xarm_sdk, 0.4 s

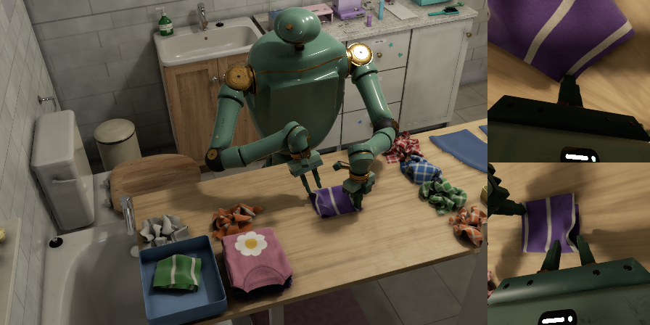R 474 -80 60, 33 22 -92, 9 -98 -20, 31. L 564 50 17, 3 1 -100, -38 92 0, 0. Base. Camera 1736 -583 1243, -77 16 -62, 26 96 -7
right.set_servo_cartesian([474.4, -80.2, 59.8, -168.0, -20.1, 1.2])
right.set_gripper_position(242)
left.set_servo_cartesian([564.3, 49.6, 16.7, -179.9, 2.1, -157.4])
left.set_gripper_position(0)
base.move(0.0, 0.0, 0.0)

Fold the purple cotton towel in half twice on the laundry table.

right.set_servo_cartesian([482.9, -74.7, 38.0, -167.8, -19.8, 0.3])
left.set_servo_cartesian([564.0, 50.0, 13.8, -180.0, 2.0, -157.4])
left.set_gripper_position(15)
base.move(-0.1, 0.0, 0.0)
